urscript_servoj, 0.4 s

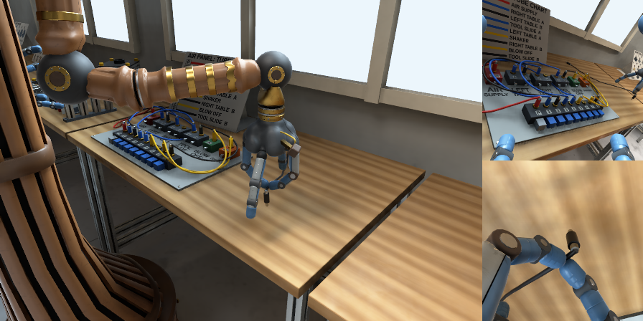R joints -3 -13 42 106 9 -96 -151, 334 -533 77, 0 0 -100, -39 92 0, 0, tips 0 -9 165, 121 0 174, 0 10 166, -121 0 174. L joints 13 -56 33 98 126 -90 34, 122 296 244, 84 -55 2, -19 -26 95, 195, tips 0 110 179, 110 0 179, 0 -109 179, -109 0 179. Torso joints 622. Camera -220 -1006 505, 63 64 -44, 72 -70 0
servoj([-0.0472, -0.2289, 0.7367, 1.8468, 0.1539, -1.6712, -2.6318]) # right
rq_move(255) # right
set_thumb([0.000, -0.009, 0.165]) # right
set_index([0.121, 0.000, 0.174]) # right
set_middle([0.000, 0.010, 0.166]) # right
set_ring([-0.121, 0.000, 0.174]) # right
servoj([0.2273, -0.9723, 0.5755, 1.7070, 2.1965, -1.5670, 0.5848]) # left
rq_move(0) # left
set_thumb([0.000, 0.110, 0.179]) # left
set_index([0.110, 0.000, 0.179]) # left
set_middle([0.000, -0.109, 0.179]) # left
set_ring([-0.109, 0.000, 0.179]) # left
set_torso([0.622])

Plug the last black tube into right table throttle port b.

set_thumb([0.000, -0.002, 0.160]) # right
set_index([0.121, 0.000, 0.175]) # right
set_middle([0.001, -0.001, 0.159]) # right
set_middle([0.000, -0.110, 0.179]) # left
set_ring([-0.110, 0.000, 0.179]) # left
